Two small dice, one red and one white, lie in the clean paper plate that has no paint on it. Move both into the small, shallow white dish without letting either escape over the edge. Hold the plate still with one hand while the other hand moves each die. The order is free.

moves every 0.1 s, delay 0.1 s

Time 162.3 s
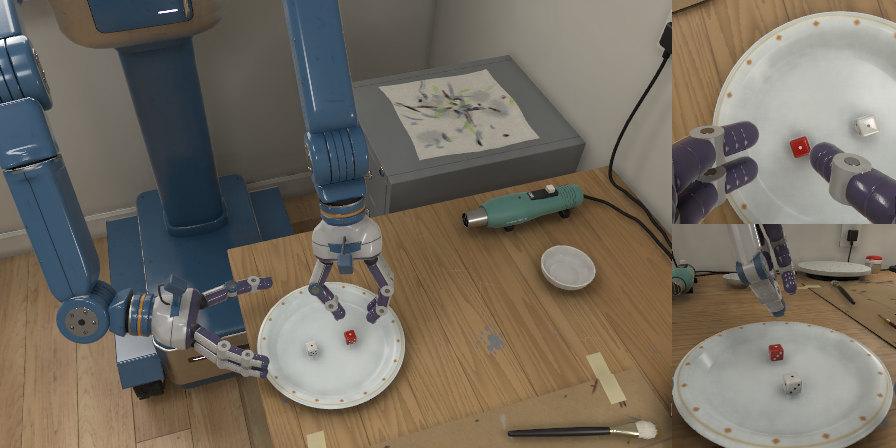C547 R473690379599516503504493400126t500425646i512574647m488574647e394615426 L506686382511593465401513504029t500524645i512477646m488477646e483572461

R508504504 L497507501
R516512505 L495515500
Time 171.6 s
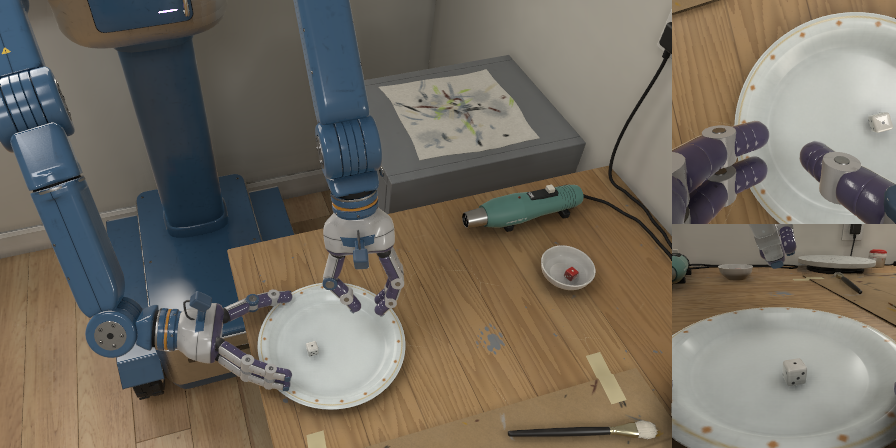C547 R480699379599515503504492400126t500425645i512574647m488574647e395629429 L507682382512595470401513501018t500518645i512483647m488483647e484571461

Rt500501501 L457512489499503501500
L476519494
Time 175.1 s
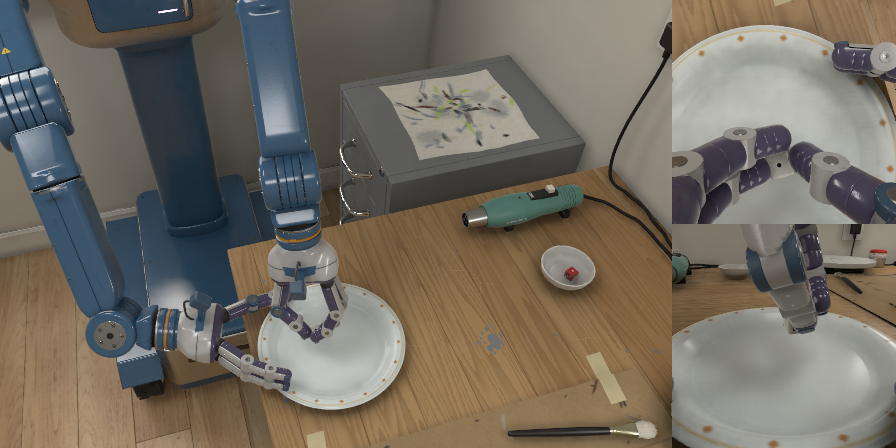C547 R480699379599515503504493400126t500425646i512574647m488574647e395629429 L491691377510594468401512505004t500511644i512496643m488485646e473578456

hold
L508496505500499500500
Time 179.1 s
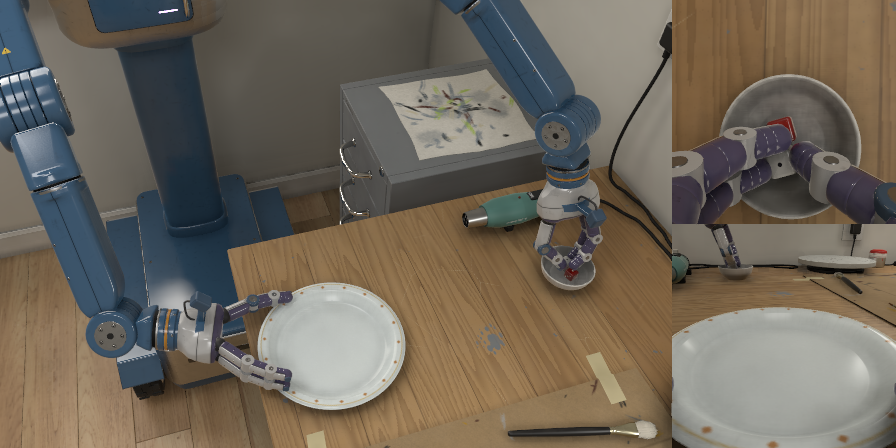C547 R480699379599515503504492400126t500425645i512574647m488574646e395629429 L592698414519595474404511474004t500512644i512496643m488486647e531599481

hold
Rt500502501m500499501
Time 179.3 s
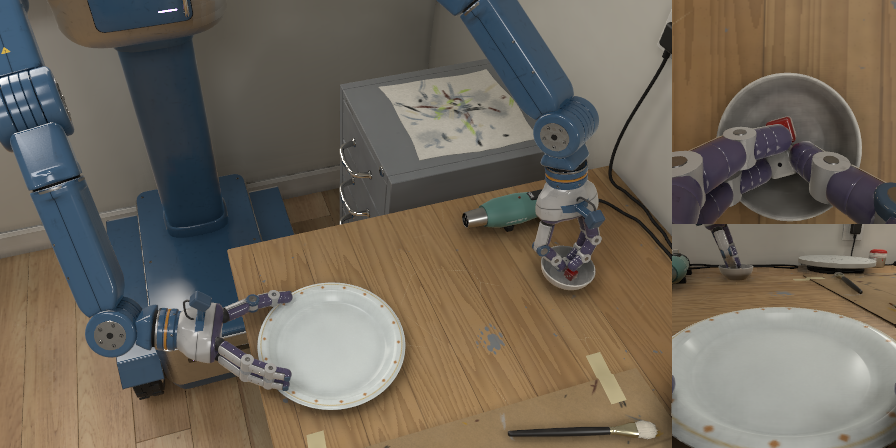C547 R480699379599515503504493400126t500426646i512574647m488574646e395629429 L592698414519594473404512474004t500512644i512496643m488486647e531600481

hold
hold
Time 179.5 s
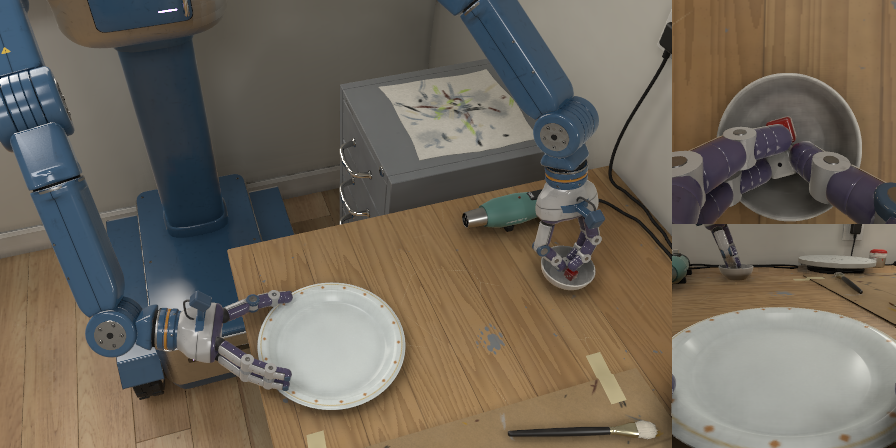C547 R480699379599515503504493400126t500426646i512574647m488574646e395629429 L592698414519594473404512474004t500512644i512496643m488486647e531599481

Lt500495498m500510496
Lt500498500m500504499
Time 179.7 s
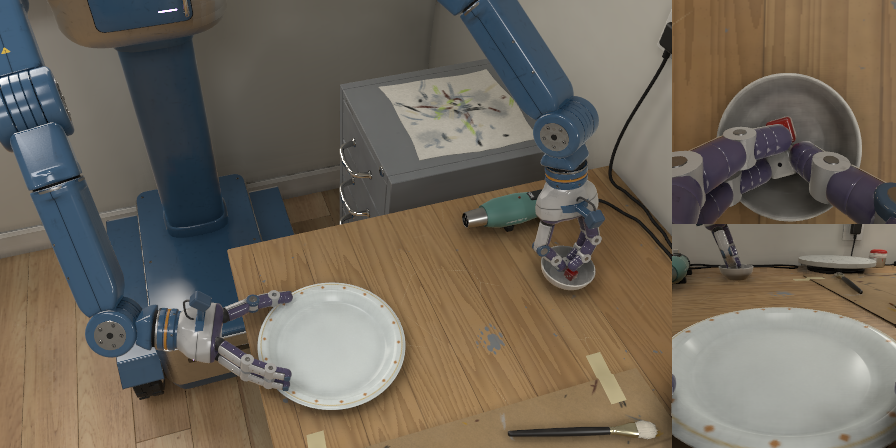C547 R480699379599515503504493400126t500426646i512574647m488574647e395629429 L592698414519594473404512474004t500512644i512496643m488486647e531599481

Lt500501500i500499500m500499500
Lt500503500i500497500m500497500
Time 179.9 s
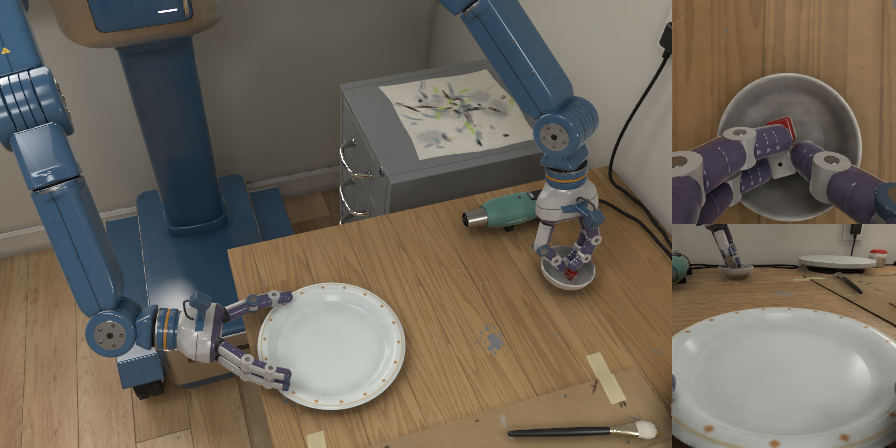C547 R480699379599515503504492400126t500426646i512574647m488574647e395629429 L592698414519594473404512474005t500513645i512496643m488486647e531599481

Lt500503499i500496500m500497499
Rt500501500 Lm500497500
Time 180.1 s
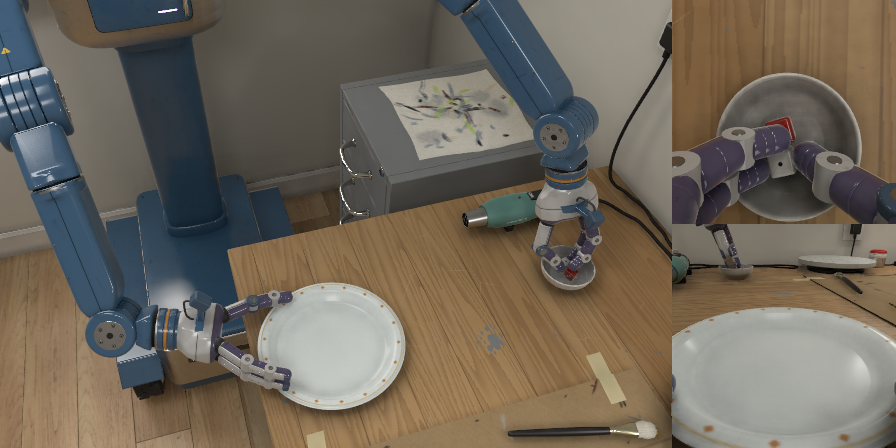C547 R480699379599515503504492400126t500426646i512574647m488574647e395629429 L592699414519594473404512474008t500514645i512495643m488484647e531599481

Lt500501500i500497501
Li500497501
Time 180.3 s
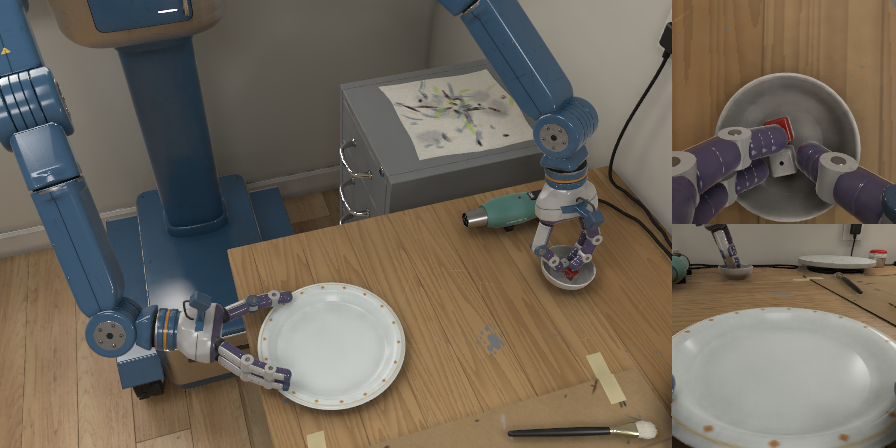C547 R480699379599515503504492400126t500426646i512574647m488574647e395629429 L592699414519595473404512474010t500515644i512493642m488483646e531600481

L500497505
L499491505i500497501m500498500
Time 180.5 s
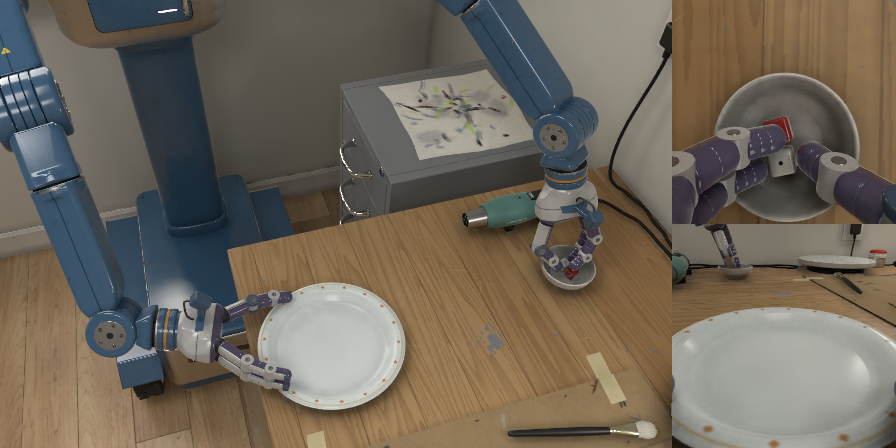C547 R480699379599515503504492400126t500426646i512574647m488574647e395629429 L592699414519595473404512474011t500516645i512493643m488483646e531600481

Rm500499500 L499484505
Rt500502501 L499478505t500501500i500497501m500501500
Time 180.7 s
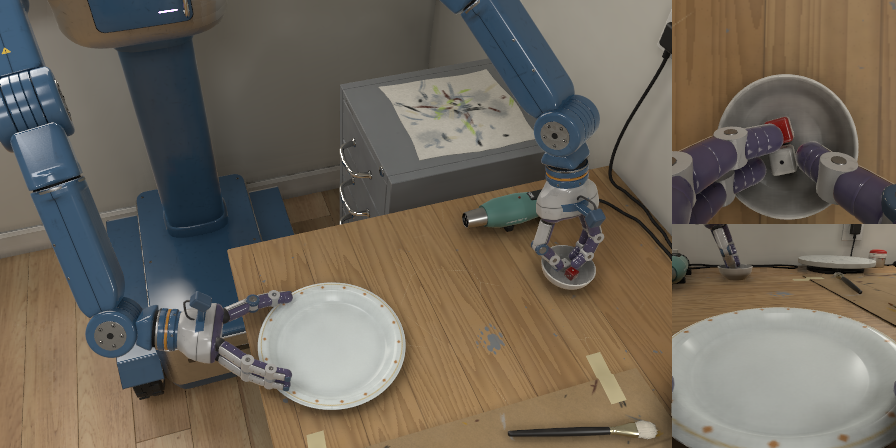C547 R480699379599515503504492400126t500425645i512574647m488574647e395629429 L592697414519595473404512474012t500516645i512491643m488482647e531599482

L500477506i500495502
L499484506t500502501i500494503
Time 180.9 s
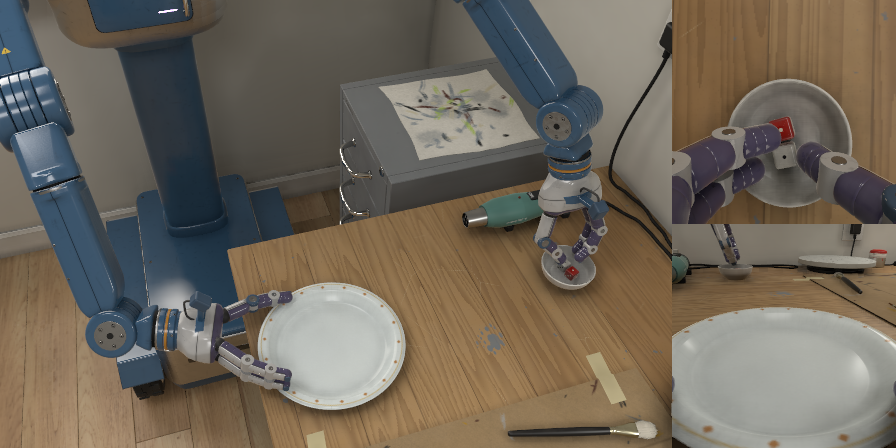C547 R480699379599515503504492400126t500426646i512574647m488574647e395629429 L592693414519594473404512474013t500516645i512489644m488482647e531596483

Rt500502501
Rt500502501 Li500497501
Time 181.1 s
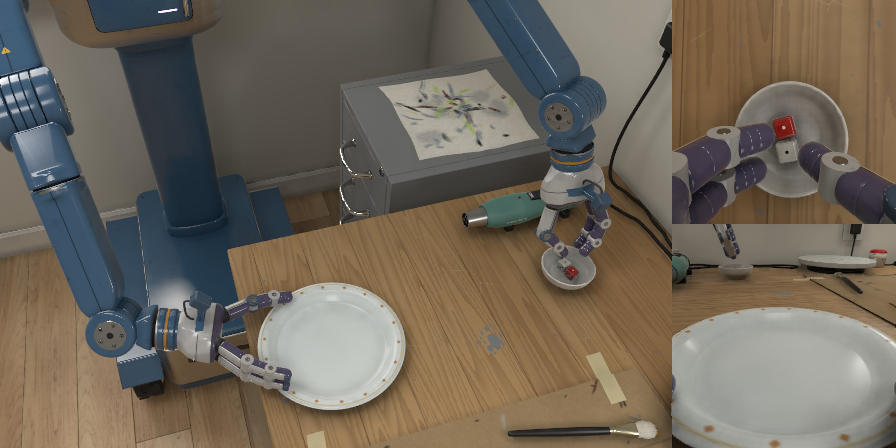C547 R480699379599515503504493400126t500426646i512574647m488574646e395629429 L592690414519594473404512474016t500517645i512486646m488483647e532593484

hold
R497498507 L499496505t500506500i500493500m500495500
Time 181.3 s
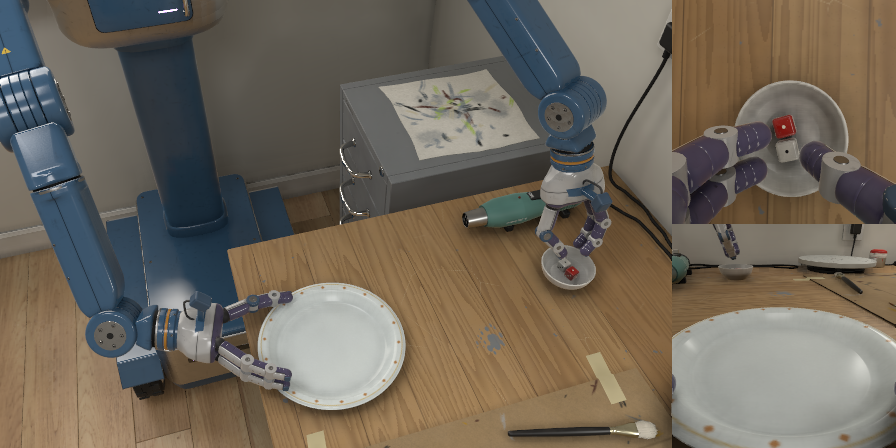C547 R480699379599515503504493400126t500426646i512574647m488574646e395629429 L592690414519595473404512474017t500518646i512484646m488483647e532593484

R496492505 L498486507t500518500i500482500m500483500
R493484503 L496474511t500525500i500474500m500475500
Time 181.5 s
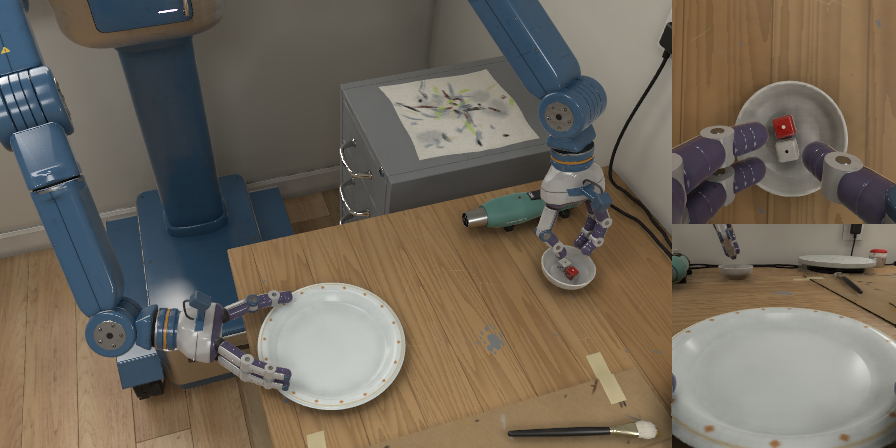C547 R479699379599515503504493400126t500427646i512574647m488574646e395629429 L592690414519595473404512474024t500521646i512481646m488480647e532593484

R484474501499500500500t500501500 L490464520
R474468499t500498499m500501500 L483458527501499500500i500488500
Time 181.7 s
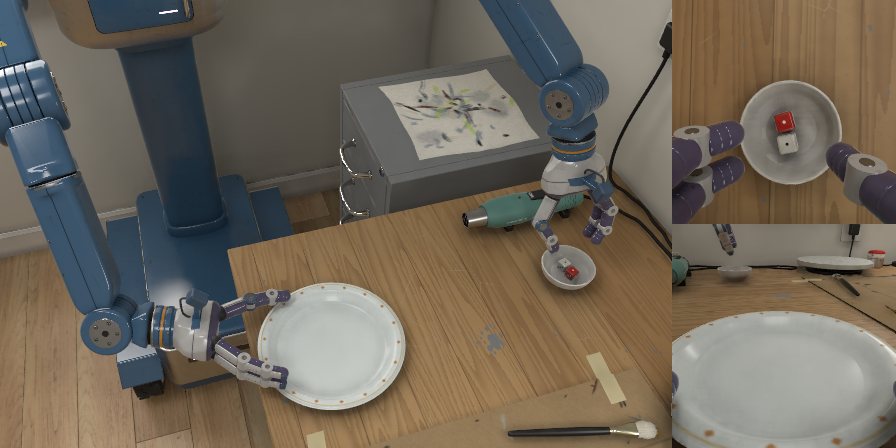C547 R478696378599515502504493400126t500428647i512574647m488573647e395625428 L591684416519594473404512474056t500537646i512465647m488465647e532588487

R468466496t500497499 L482464528
R466469493 L486476524
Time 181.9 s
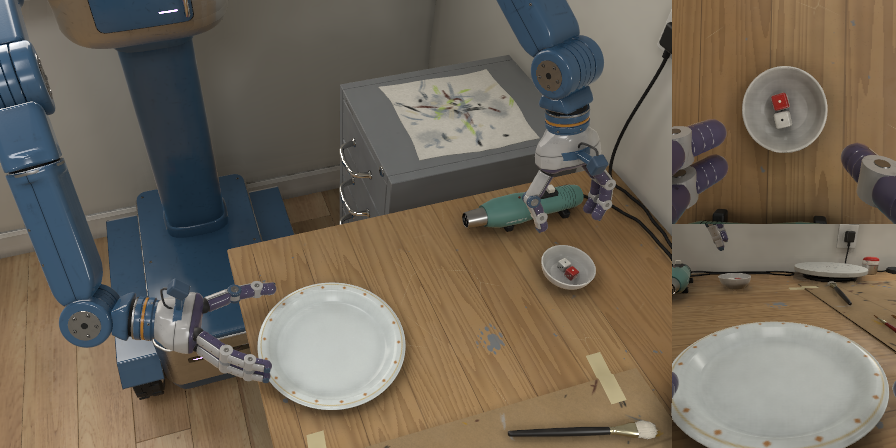C547 R472689377599515502503492400126t500427646i512574647m488574647e394617426 L587675420519594473404512474068t500543646i512458647m488458647e534579495

R472476492 L493489516
R479483494 L498496509
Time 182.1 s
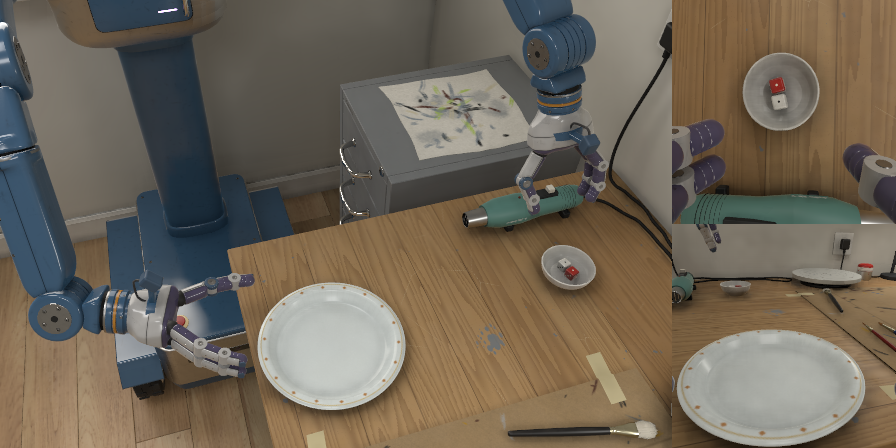C547 R465683375599515502503492400126t500425646i512574647m488574647e390610424 L585671424519594473404512474069t500544646i512457647m488457647e535575501

R489490499
R495495502 L498498505
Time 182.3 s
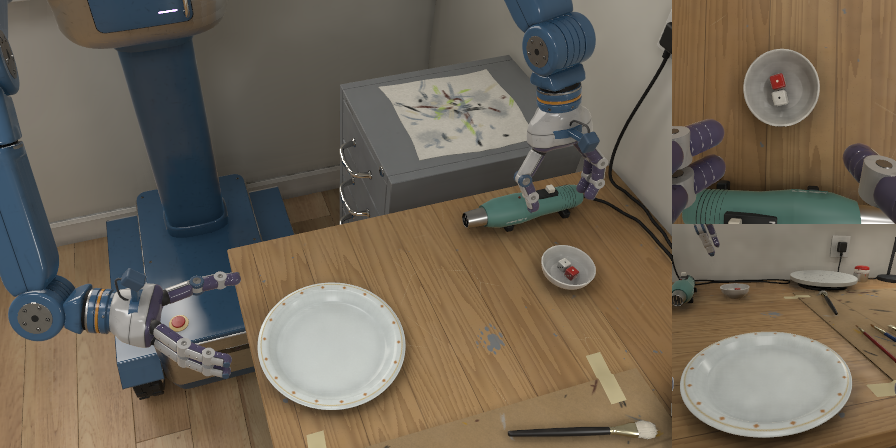C547 R461680373599515502503492400126t500425646i512574647m488574647e387606423 L585671424519595474404512474069t500544646i512457647m488457647e535574503

hold
hold
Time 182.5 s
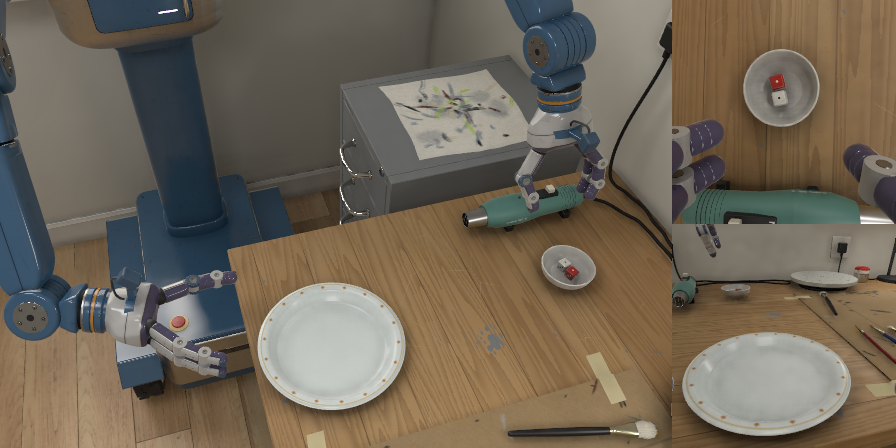C547 R461680373599515502504492400126t500425646i512574647m488574647e386605423 L585671424519595474404512474069t500544646i512457647m488457647e535574502

hold
hold
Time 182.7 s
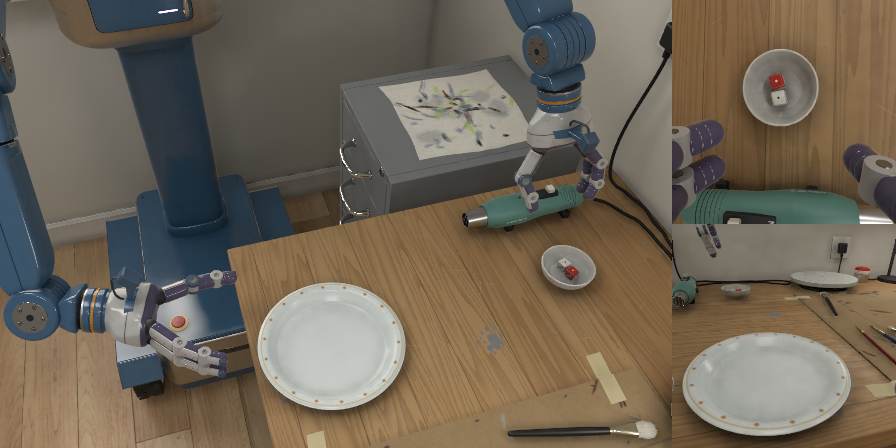C547 R461680373599515503504492400126t500425646i512574647m488574647e386605423 L585671424519595474404512474069t500544646i512457647m488457647e535574502

L499498506
hold
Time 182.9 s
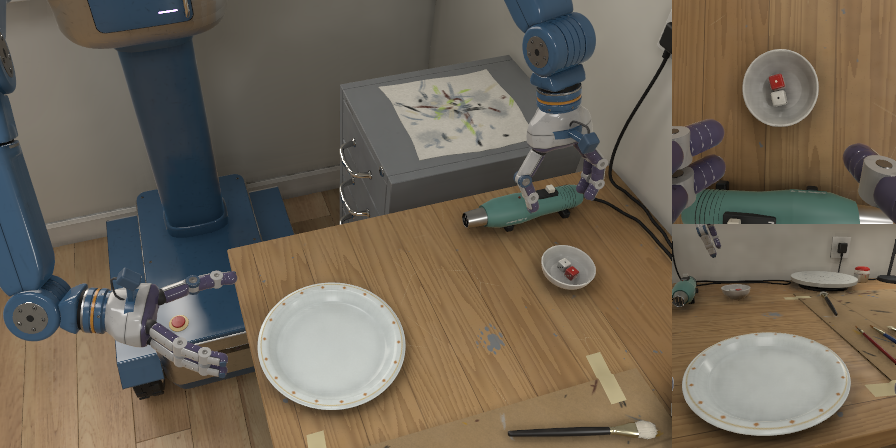C547 R461680373599515503504492400126t500425646i512574647m488574647e386605423 L585671424519595474404512474069t500544646i512457647m488457647e535574502

hold
hold
hold
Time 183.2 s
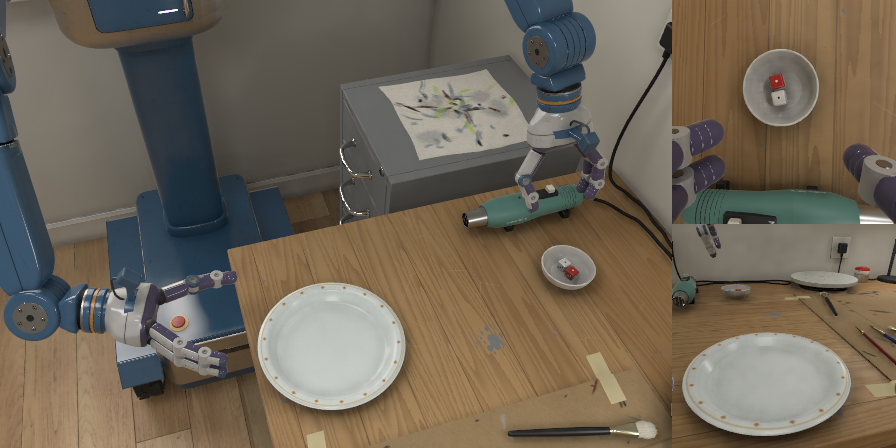C547 R461680373599515503504492400126t500425646i512574647m488574647e386605423 L585671424519595474404512474069t500544646i512457647m488457647e535574502

hold
hold
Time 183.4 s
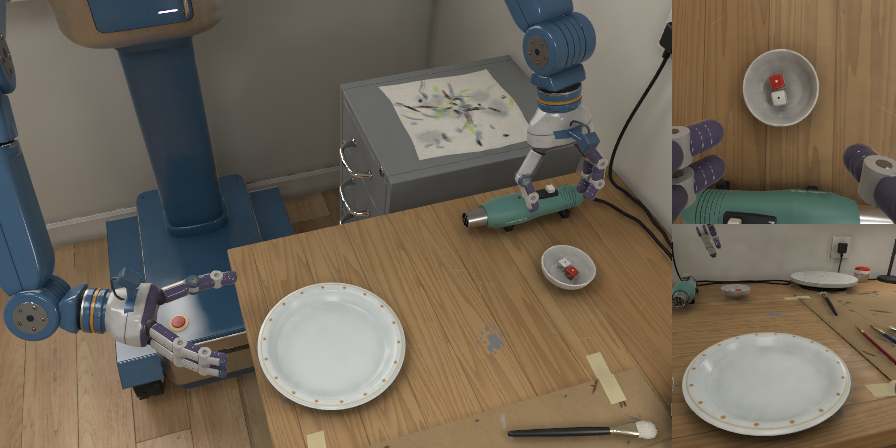C547 R461680373599515503504492400126t500425646i512574647m488574647e386605423 L585671424519595474404512474069t500544646i512457647m488457647e535574502

hold
hold
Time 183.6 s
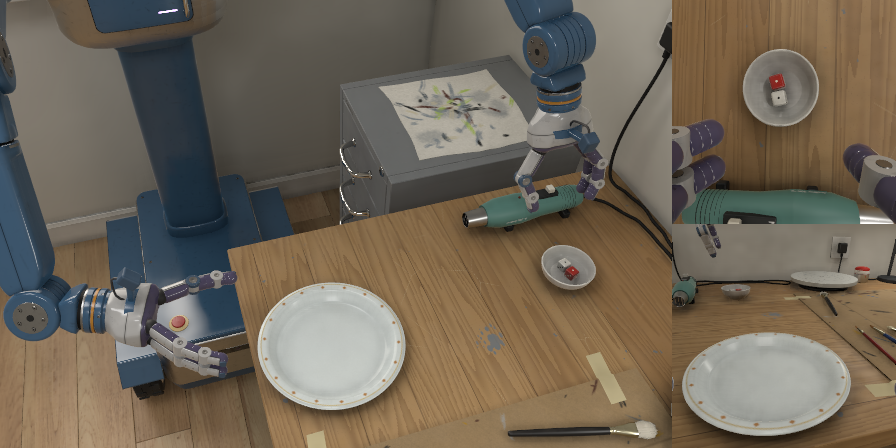C547 R461680373599515503504492400126t500425646i512574647m488574647e386605423 L585671424519595474404512474069t500544646i512457647m488457647e535574502

hold
hold
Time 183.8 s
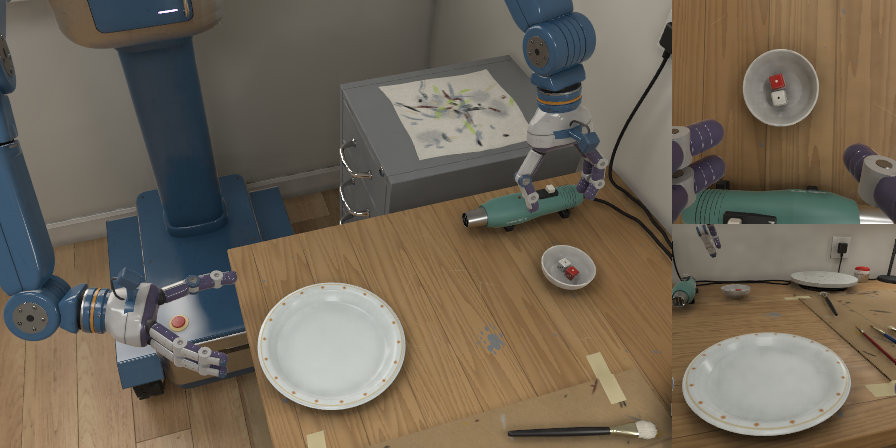C547 R461680373599515503504492400126t500425646i512574647m488574647e386605423 L585671424519595474404512474069t500544646i512457647m488457647e535574502

hold
hold
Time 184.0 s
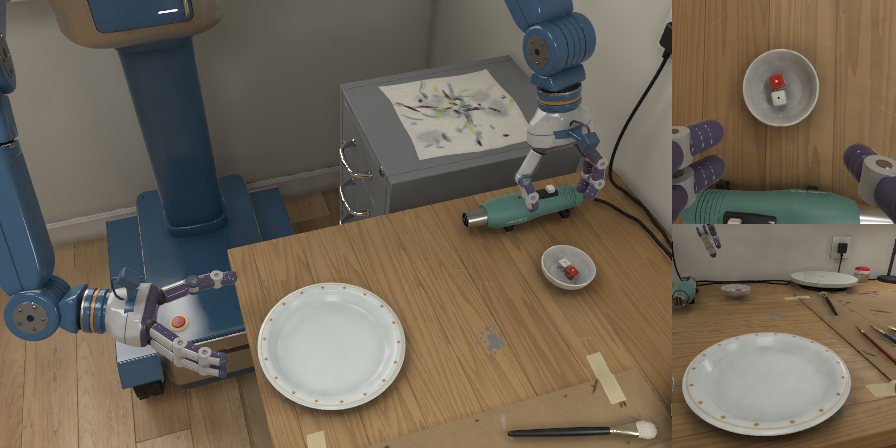C547 R461680373599515503504492400126t500425646i512574647m488574647e386605423 L585671424519595474404512474069t500544646i512457647m488457647e535574502

hold
hold
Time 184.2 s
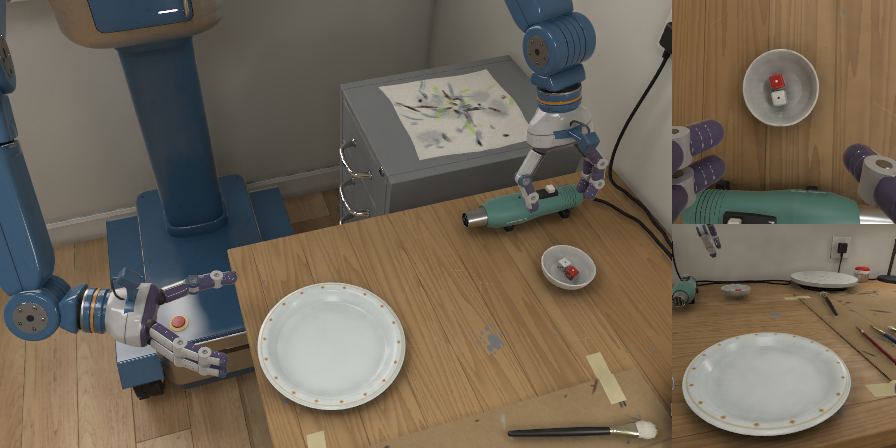C547 R461680373599515503504492400126t500425646i512574647m488574647e386605423 L585671424519595474404512474069t500544646i512457647m488457647e535574502

done
